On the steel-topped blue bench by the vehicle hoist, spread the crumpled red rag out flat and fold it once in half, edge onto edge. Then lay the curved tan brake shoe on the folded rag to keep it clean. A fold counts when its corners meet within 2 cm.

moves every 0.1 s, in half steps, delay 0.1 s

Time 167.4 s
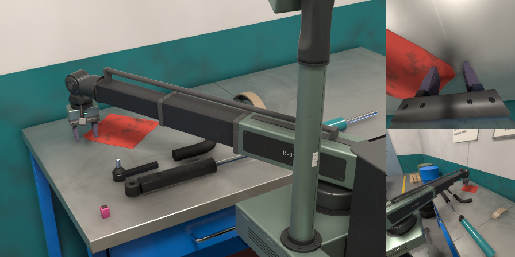C527 R405724676501600501406501466050e425675661

hold
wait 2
R500500500499500502490
hold
hold
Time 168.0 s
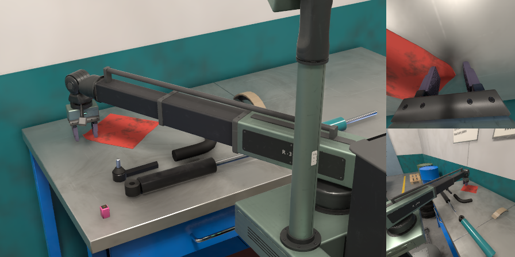C527 R405724676500600500406500467050e425675661

hold
hold
hold
R497500501500500500489
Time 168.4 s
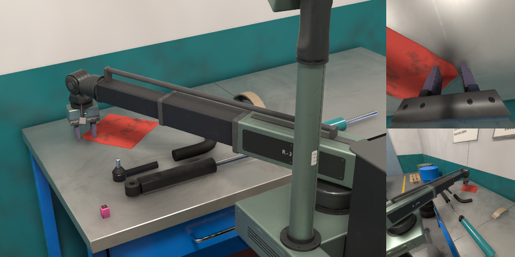C527 R405723676500600500406500467040e425675661

hold
R498500499500502500490
R500500500499500502500
R500500500499500502490
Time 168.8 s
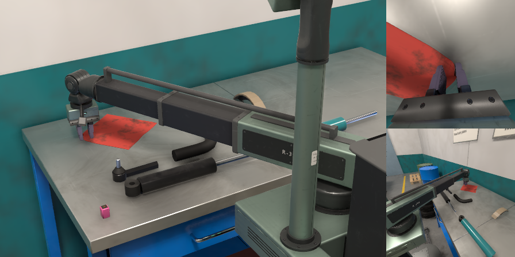C527 R405723676500600500406500467020e425675661

hold
R498500499500500500495
R498500499500500500495
hold
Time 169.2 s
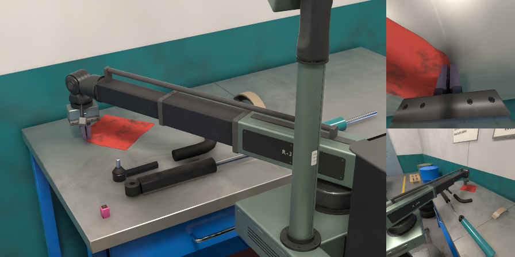C527 R405723676500600500406500467002e425675661

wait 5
R500500500515500500500
R503498499530502501500
R507494494536504502500
R511490494539506500500
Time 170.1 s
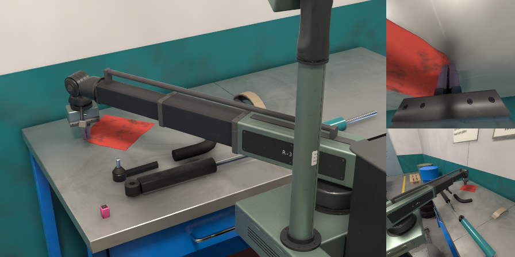C527 R405723676499599511405503468002e426675656

R514484493538508502500
R517480490535510503500
R522476487535512503500
R525472486536512506500
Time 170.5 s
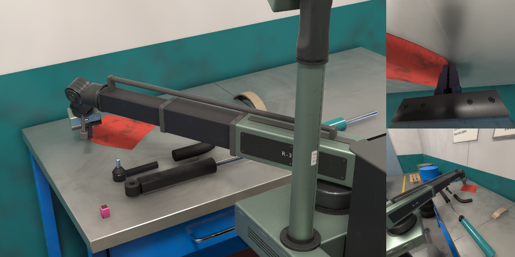C527 R409720674499593537404509475002e430675643

R529470486536510506500
R537466489535506503500
R543462489535502499500
R551460490536498497500
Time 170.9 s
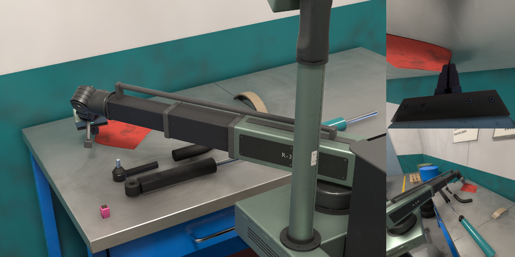C527 R415714672499579561402511485002e437675629

R560460496532496496500
R565464498527498496500
R556478499517506507500
R543492500507516520500
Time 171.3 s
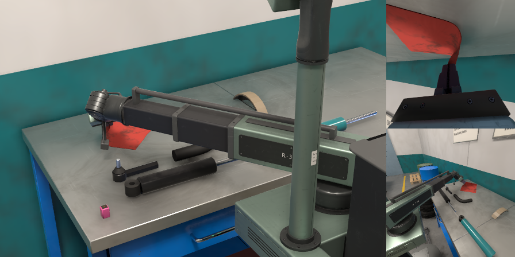C527 R428705670500563578402516487002e450675620

R530500499500522526500
R520506497495522528500
R515510495493522527500
R513512494491524527500
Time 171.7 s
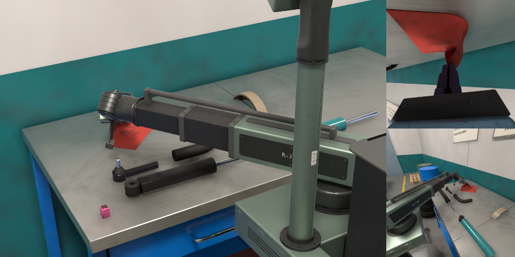C527 R435705670499562579400498501002e457675619

R513514490490524526500
R513514488490522526500
R514516486488522525500
R515518484484522524500
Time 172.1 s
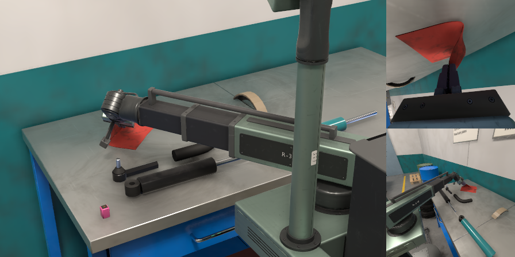C527 R438707668500567574404478519002e460675619

R516522481482522523500
R520524476479522520500
R523526470476522516500
R525528465472520515500
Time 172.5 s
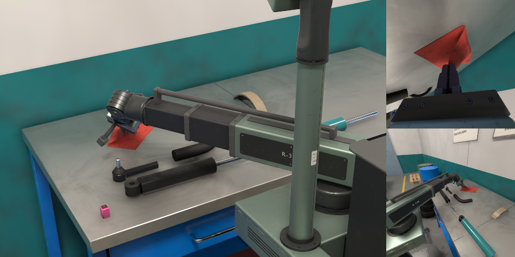C527 R442712664499576565414466539002e463675619

R528528464470516511500
R528528462468516509500
R530522458473516508500
R530516458478514506500
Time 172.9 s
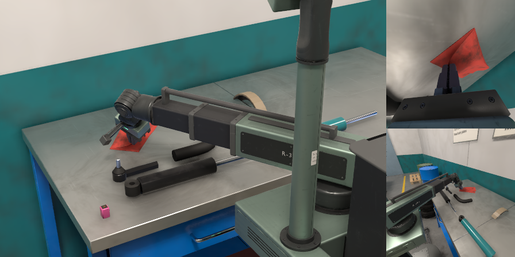C527 R448718656500589546424469557002e469675619

R518508473488508504500
R506504491
hold
hold
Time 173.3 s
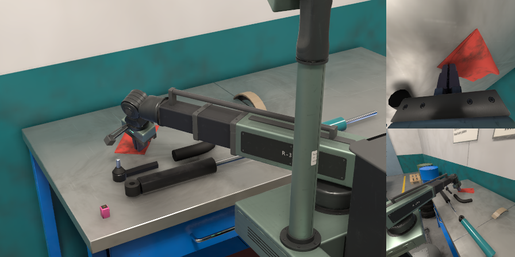C527 R452720650499593538429473565002e473675617

hold
R495490496512506503500
R492480493526512506500
R491474490532514506500
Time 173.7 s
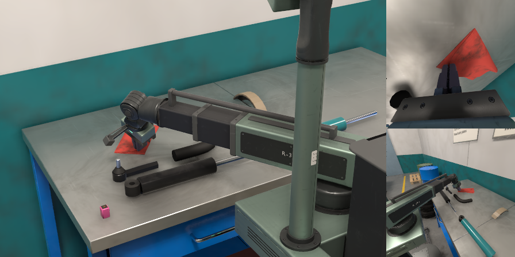C527 R451719649499590543432468566002e473675616

R493474491531514508500
R498482488520516510500
R504494484506516511500
R509510484490514509500
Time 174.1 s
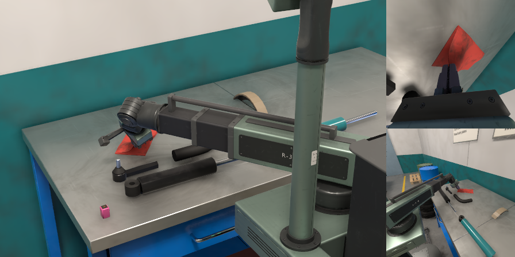C527 R451714647500581558442452566002e472675607

R511524483476510506500
R512528487468506504500
R510524491467504502500
R505514493478502500500
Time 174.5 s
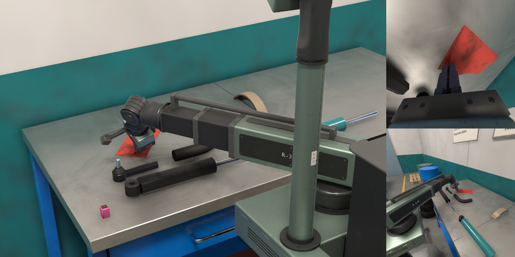C527 R453719644500590543449463578002e474675609

hold
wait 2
R500500500500498500526
R502500501502498501500
hold
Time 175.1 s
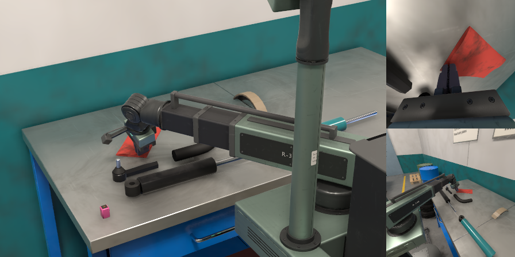C527 R453720643500593537449468580002e474675612

R501498498
R501498496502502501500
R504496495504502500500
R508494490509500499500
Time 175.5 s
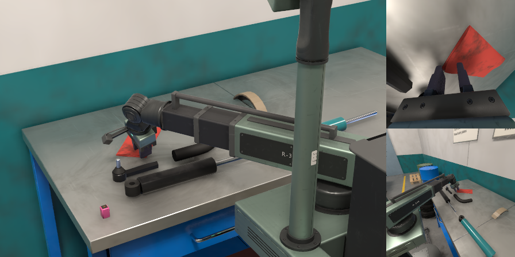C527 R454720643499592538449467579028e475675611

R512490486515500500500
R516482481523500501500
R517476479530500499500
R516468481532500500500
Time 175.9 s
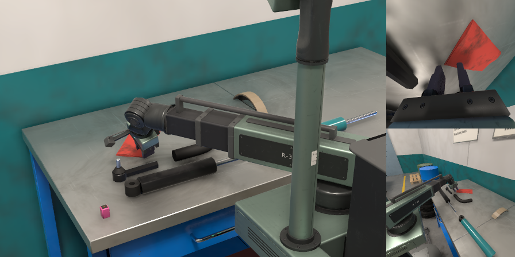C527 R456717640500587549449458575028e478675603

R513466484532500500500
R508478490522500500500
R503492497
hold
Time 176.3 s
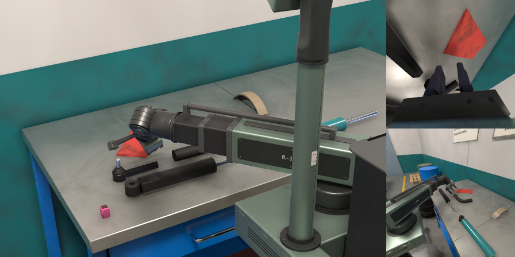C527 R459711636500575566450443564028e482675593

hold
R500498500
R500490500e498490499
R500476500e498474499
R500460500e499464497
